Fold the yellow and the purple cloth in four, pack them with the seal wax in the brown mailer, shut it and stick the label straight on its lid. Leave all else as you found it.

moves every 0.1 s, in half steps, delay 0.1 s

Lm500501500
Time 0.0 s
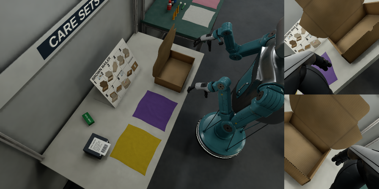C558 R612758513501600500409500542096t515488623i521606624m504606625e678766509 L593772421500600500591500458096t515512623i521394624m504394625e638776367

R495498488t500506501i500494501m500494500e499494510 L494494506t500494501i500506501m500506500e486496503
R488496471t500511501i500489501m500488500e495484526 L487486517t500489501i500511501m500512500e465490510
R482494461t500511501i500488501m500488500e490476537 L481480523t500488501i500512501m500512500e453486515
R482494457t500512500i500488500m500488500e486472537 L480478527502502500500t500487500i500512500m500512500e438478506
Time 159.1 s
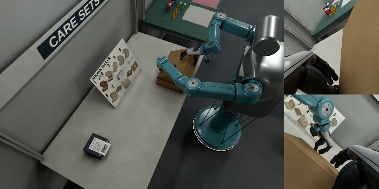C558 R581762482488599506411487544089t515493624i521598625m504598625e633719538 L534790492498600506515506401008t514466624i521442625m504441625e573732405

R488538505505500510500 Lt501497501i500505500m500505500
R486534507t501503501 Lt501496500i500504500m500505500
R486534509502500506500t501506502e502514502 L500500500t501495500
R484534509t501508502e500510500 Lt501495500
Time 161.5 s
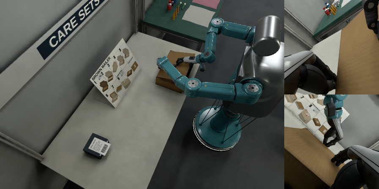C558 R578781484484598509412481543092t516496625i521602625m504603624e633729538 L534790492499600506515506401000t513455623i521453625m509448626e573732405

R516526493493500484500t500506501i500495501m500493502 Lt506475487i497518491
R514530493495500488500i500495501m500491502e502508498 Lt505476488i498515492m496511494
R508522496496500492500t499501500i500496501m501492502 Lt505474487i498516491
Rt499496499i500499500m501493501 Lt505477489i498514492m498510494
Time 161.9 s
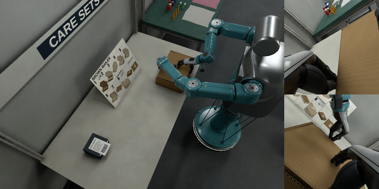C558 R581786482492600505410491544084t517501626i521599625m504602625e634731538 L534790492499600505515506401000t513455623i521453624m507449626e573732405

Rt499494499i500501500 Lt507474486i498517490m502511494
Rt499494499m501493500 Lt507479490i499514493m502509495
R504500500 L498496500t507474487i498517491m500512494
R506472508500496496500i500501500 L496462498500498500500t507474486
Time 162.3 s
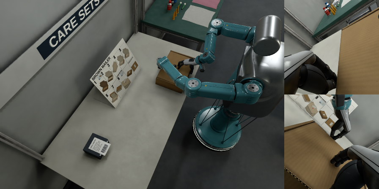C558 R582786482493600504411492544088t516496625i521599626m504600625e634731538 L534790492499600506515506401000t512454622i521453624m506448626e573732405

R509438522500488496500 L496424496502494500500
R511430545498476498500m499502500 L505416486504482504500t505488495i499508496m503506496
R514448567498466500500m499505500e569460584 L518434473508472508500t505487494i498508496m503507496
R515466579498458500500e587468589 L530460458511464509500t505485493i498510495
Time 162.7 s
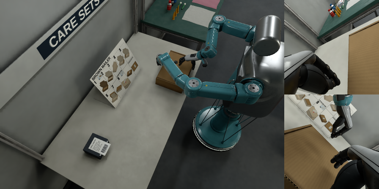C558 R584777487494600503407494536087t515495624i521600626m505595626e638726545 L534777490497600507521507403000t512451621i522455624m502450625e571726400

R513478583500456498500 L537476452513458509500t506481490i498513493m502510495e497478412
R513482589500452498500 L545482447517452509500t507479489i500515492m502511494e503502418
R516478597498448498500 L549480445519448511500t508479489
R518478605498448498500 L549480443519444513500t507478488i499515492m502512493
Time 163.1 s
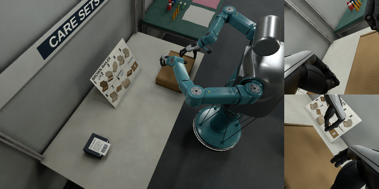C558 R586771504494600501400494504089t515495624i521600626m504599626e658720562 L540771481486598513548519414000t511451621i520455623m503448626e570720382

R516476607498446500500 L547482441519444513500t507477488
R511480584500458500500 L547484441519444513500i498515492
R504488540500478500500 L547484441517442513500e500522502
R500496508500494500500 L535488454513454511500e497512514
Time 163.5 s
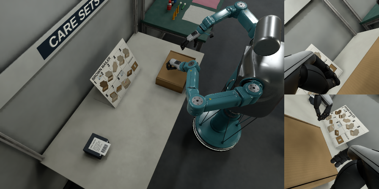C558 R590766525495600498405494469090t515495624i521600626m504599626e678718570 L550766469470594519575535443000t513450621i521455623m508447627e572726372

L517496477506476506500e499506512
L506500496e498502508
hold
hold
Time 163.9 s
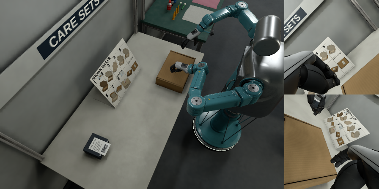C558 R590766526495600498406494466090t515495624i521600626m504599626e679718570 L554764462461591518583543463000t513450621i521455624m508447627e572728374

B500503500
B501511500
B502522500
B502533499
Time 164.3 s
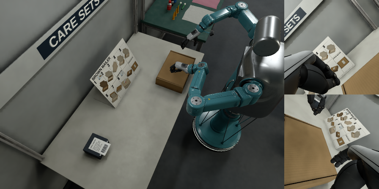C558 R590766525495600498406494466090t515495624i521600626m504599626e678718569 L554764461462591517583542462000t513450621i521455624m508447627e570728372

B503542499
B504551499
B504557499
B505562499
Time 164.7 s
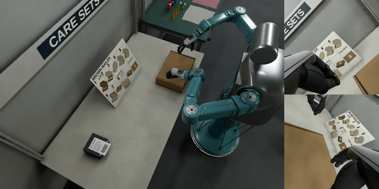C558 R581766510495600498406494467090t515495624i521600626m504599626e669718553 L545764446462591517583542462000t513450621i521455624m508447627e562728357

B505565500
B505565499
B505564499
L500500500 B504560499
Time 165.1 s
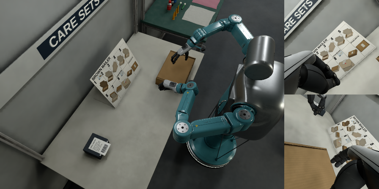C558 R567766485495600498406494467090t515495624i521600626m504599626e656718529 L531765421462591517583542462000t513450621i521455624m508447627e548728333

B504555499
B504548499
B503540500
B502530500
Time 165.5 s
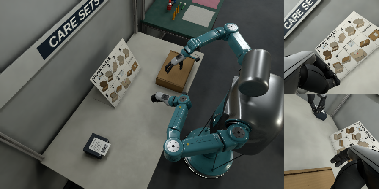C558 R555766464495600498406495467090t515495624i521600626m504599626e644718507 L519765400462591518582542462000t513450621i521455624m508447627e535728312

B501519500
B501508500
hold
hold
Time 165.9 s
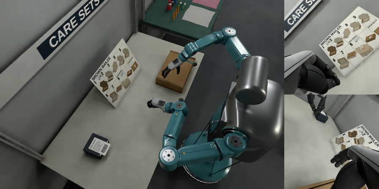C558 R550766455495600498406495467090t515495624i521600626m504599626e639718499 L514765392462591518582542462000t513450621i521455624m508447627e530728303

hold
hold
hold
hold
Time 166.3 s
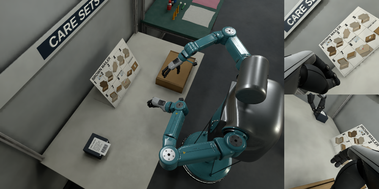C558 R550766456495600498406494467090t515495624i521600626m504599626e639718500 L514765392462591518582542462000t513450621i521455624m508447627e531728304

L466504462502500504500t506478488
L431508422505498510500t505487493i499508496m497509495
L416510405505498512500t503507501i500490502m497496498e538496390
L417508409505498512500t502521503i500479502m498487499e542494401
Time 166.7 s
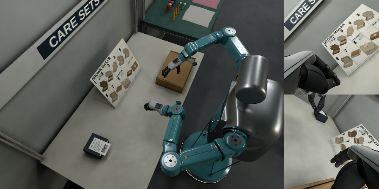C558 R550766456495600498406494467090t515495624i521600626m504599626e639718500 L507765385459589519581545463000t513450621i522455624m507447627e533728294

L417506413505498512500t502523503i499477502m499486499e545494411
L419510412505498510500t503523503i500483501m499488500e544496425
L421514412505498510500t501511501i499493500e543498437
L423518412505498510500e539502450
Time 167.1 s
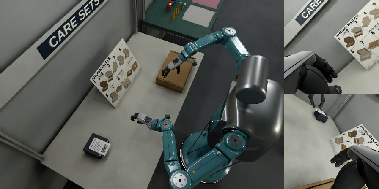C558 R550766456495600498406494467090t515495624i521600626m504599626e639718500 L489767366452585521578553466023t515471624i522433626m504433625e542727275

L423520414505498510500e534502460
L421524414505498510500e526502470
L419522414504498508500
L417522415502498508500
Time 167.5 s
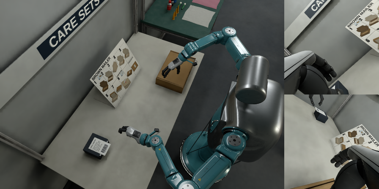C558 R550766456495600498406494467090t515495624i521600626m504599626e639718499 L472771348446581523574559468030t515476624i521431625m504430625e549727266

L417522415502498508500
L425520418504498508500
L453512449
L483504481
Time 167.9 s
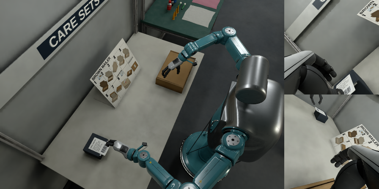C558 R550766456495600498406494467090t515495624i521600626m504599626e639718499 L455775330441577524571564471030t515476624i521431625m504430625e551730265

hold
hold
hold
hold
L502500502
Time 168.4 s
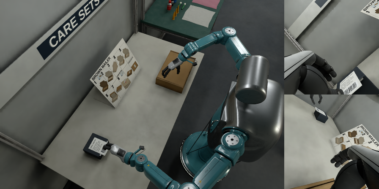C558 R550766456495600498406494467090t515495624i521600626m504599626e639718499 L453776327441577524571564471030t515476624i521431625m504430625e551731265

hold
hold
L500500502
hold
hold
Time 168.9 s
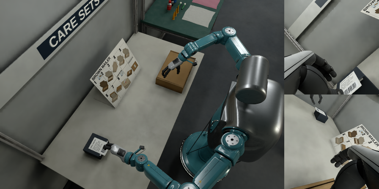C558 R550766456495600498406494467090t515495624i521600626m504599626e639718499 L453776327440577524571564471030t515476624i521431625m504430625e551731265

L494518504
L486536509
L482544509
L482540509498500500500e483520525
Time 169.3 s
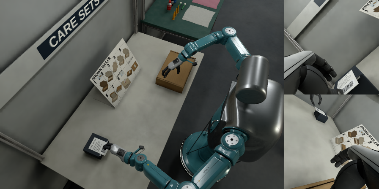C558 R550766456495600498406494467090t515495624i521600626m504599626e639718499 L452780329441577524571564471030t515476624i521431625m504430625e550733267

L482532509
L480524509
L482518509
L482508507
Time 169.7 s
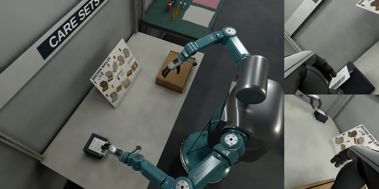C558 R550766456495600498406494467090t515495624i521600626m504599626e639718499 L448787330441577524571564471030t515476624i521431625m504430625e547737272

L488502505
hold
hold
hold
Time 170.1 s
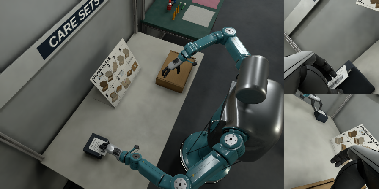C558 R550766456495600498406494467090t515495624i521600626m504599626e639718499 L445788332441577524571564471030t515476624i521431625m504430625e545739274

Lt500494500i500505500m500505500
L500498498
L502498498t500494500i500505500m500505500
L502498498t500495500i500505500m500505500
L502498498t500496500i500505500m500505500
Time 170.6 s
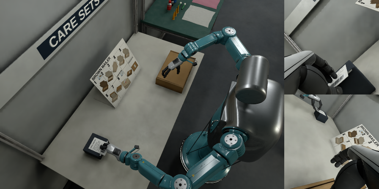C558 R550766456495600498406494467090t515495624i521600626m504599626e639718499 L445788331441577524571564471019t516470624i521436625m504436625e545739274

L502496498t500496500i500505500m500505500
L502496498502498500500t499495500i500506500m500505500
Lt499495500i500506500m500505500
Lt500495500i500506500m500505500
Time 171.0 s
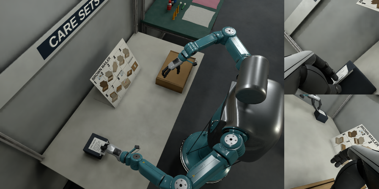C558 R550766456495600498406494467090t515495624i521600626m504599626e639718499 L446787331440577524571564472007t515465625i521443626m504442625e546738274

Lt500495500i500502500m500506500
Lt500498499i500503499m500501499
Lt501491497i500506498m500503498
R496500500500498500500t500503500i500498500m500498500 L498500500t501492497
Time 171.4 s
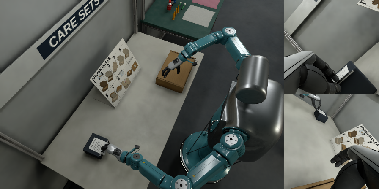C558 R550766456495600498406494467090t515495624i521600626m504599626e639718499 L446786331440576524571564472004t515463625i521445626m504444626e546738273

R480502499500482500500t500505500i500496500m500496500 L498484500498502500500t501491498i500508498m501505499
R464504496500466500500i500496500m500496500 L498466502i499509497m501505498
R456504497500458502500t500504500i500496500m500496500 L500448502t500494498i499509496
R454504499500456502500t500504500i500496500m500495500 L504438502t500492497i499509496m500504498
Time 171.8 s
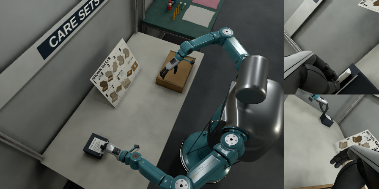C558 R545766456495600497412495452081t516499625i521595626m504595626e635718498 L445782331440577524571564471000t515460624i521448626m504447625e546736273

R454504499500456502500t500504500i500496500 L510436505t501491497
R454506497500456502500t500504500i500496500m500495500 L517442515t501489497
R456506497502456502500t500504500i500496500m500495500 L530452532t501488496i499508497
R458506496502460502500t500504500i500496500m500495500 L545464548500502498500i499509497m500504499e504472492
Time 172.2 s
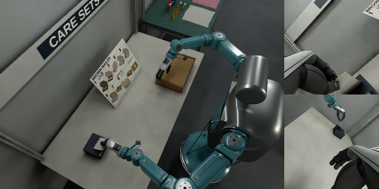C558 R536767455496600495432493427071t516504625i521590626m504590626e623722493 L448769333440577524571564471000t515459624i521449625m504447625e546728270

R474504497500474502500t500504500i500496500m500495500 L558476565t502487495i499510496m500505498e500482498
Rt500504500i500496500m500495500 L566482574500502500500e494490504
Rt500504500i500496500m500495500 L571482580t502485494i499512495e491494511
Rt500504500i500496500m500495500 L571480580500502500500t502483493m501505497e485496519
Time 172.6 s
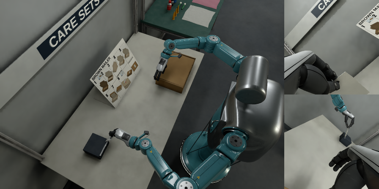C558 R531768455496600494445493417061t516508625i521585626m504584626e613725488 L461764347441577524571564470000t515459624i521449625m504447625e546724269

Rt500504500i500496500m500495500 L569480578e481494523
Rt500504500i500495500m500495500 L566482576500502500500t502482492i498513494m500506497e478496529
Rt500504500i500495500m500494500 L566480574500502500500e476500535
Rt499504500i500495500m500494500 L570480574t502480492i497514494m500507497e474498538
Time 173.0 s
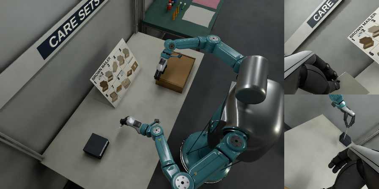C558 R531768455495600495444493417050t516513625i521580626m504577626e614725488 L475760364441577525570564469000t516459624i524450625m504447625e543723274

Rt500504500i500495500m500494500 L572486574500502500500t502478491e471500550
Rt500504500i500494500m500494500 L570490574500502500500t503477490i494513494m501508496e469502558
Rt500504500i500494500m500494500 L568496574t503476489i493512494m501509495e468506566
Rt500504500i500494500m500494500 L568500574500502500500t504475488i493513493m501510495e470510576
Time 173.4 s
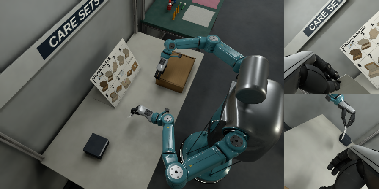C558 R531768455495600495444493417039t515517625i521573626m504570626e614724488 L491757379441577526570564469000t515459624i526452625m504447626e537724284

Rt500505500i500494500m500494500 L569502578e471508586
Rt500505500i500494500m500494500 L571504580500502500500t506474488i497516492e475512594
Rt500505500i500494500m500494500 L573504580t507473487i498518491m500510495e482514599
Rt500505500i500494500m500494500 L575502578e488514601
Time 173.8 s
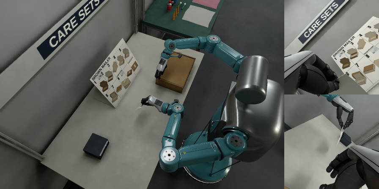C558 R531768455495600495444493417026t515523625i521566626m504562626e614725488 L506757396442577527570564468000t514458624i521450625m505447625e531726302

Rt500505500i500494500m500494500 L574504576500502500500t507472486i498519490m500511494e496514604
Rt500506500i500493500m500494500 L572506574t508471485e504516604
Rt500506500i500493500m500494500 L570504576500502500500e512514603
Rt500506499i500493499m500494499 L564500572e520512597
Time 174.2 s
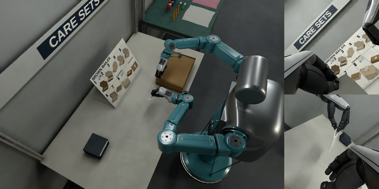C558 R531768455495600495444493417012t516529625i521558626m504555626e614725488 L521758412442577527569564467000t514458624i521450625m504447625e530729324

Rt499506499i500493499m500496499 L541500546
Rt499505500 L515500517
R498500498
Rt500504500i500499500
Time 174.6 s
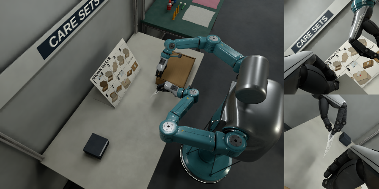C558 R531768455495600495444493417000t515535624i521551625m504550625e614724488 L528758420442577527569564467000t514458624i521450625m504447625e533731338

Rt500505500 B500499500
Rt500505500 B499494500
Rt500505500 B498484500
Rt501504499i500496499m500499500 B497472501
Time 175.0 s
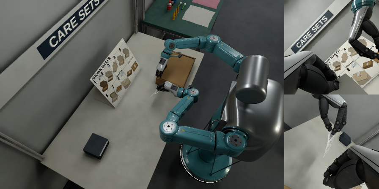C558 R532768456496600495444493417000t515540625i521551626m504550625e614724489 L529758421442577528569564467000t514458624i521450625m504447625e533731338

Rt502514495i499490496m500495498 L502500504 B496461501
Rt503524489i498483492m501492496 B494452501
Rt504527486i498481490m501492495 B493445501
Rt505528485i498481490m501492495 B493440501
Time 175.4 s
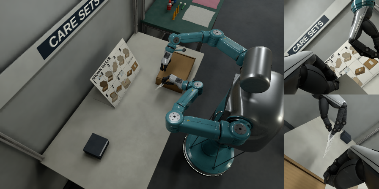C558 R541768471496600495445493417000t514543624i521549625m505548624e622724502 L539758436442577527569564467000t514458624i521450625m504447625e541731351

Rt505528485i498480490 Lt509471485i498520489 B493437502
B492436502
B492437501
Ri498479489 B493440501
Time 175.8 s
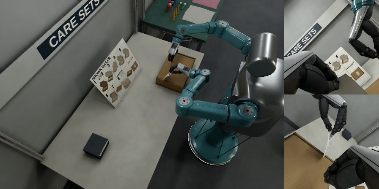C558 R556768495495600495445493417000t515544623i521550625m506548624e636724525 L553758460442577527569564467000t514458624i521451625m504447625e556731374

B494445501
B494452501
B495461501
B497471501
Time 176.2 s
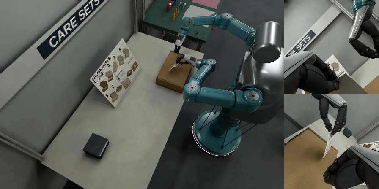C558 R568768515495600495445493417000t515544623i521549625m506548624e649724546 L566758480442577527569564467000t514458624i521451625m504447625e569731395

B498482501
hold
Lt510471485
hold
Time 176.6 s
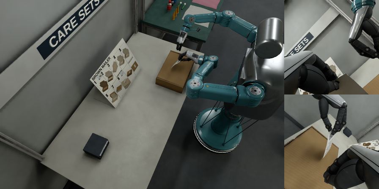C558 R571768520495600495445493417000t515544623i521549625m506548624e653724554 L569758485442577527570564468000t514458624i521451625m504447625e574731402

hold
hold
hold
hold
